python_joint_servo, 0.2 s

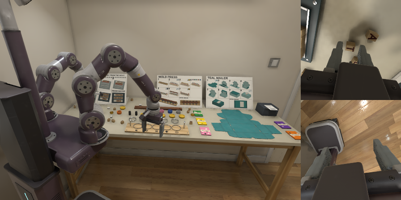R joints 42 -3 39 108 1 35 -42, 285 -387 147, 0 1 -100, 0 -100 -1, 94. L joints 9 35 24 91 0 29 116, 463 255 46, 0 0 -100, 81 58 0, 35. Torso joints 684. Base. Camera -384 -703 674, 82 41 -41, 45 -89 1
right.servo_j([0.728, -0.044, 0.684, 1.890, 0.010, 0.615, -0.737])
right.gripper.move(0.094)
left.servo_j([0.164, 0.611, 0.424, 1.596, -0.002, 0.512, 2.028])
left.gripper.move(0.035)
torso.move(0.684)
base.move(0.000, 0.000, 0.000)

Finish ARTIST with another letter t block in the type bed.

left.servo_j([0.164, 0.641, 0.436, 1.580, -0.004, 0.483, 2.017])
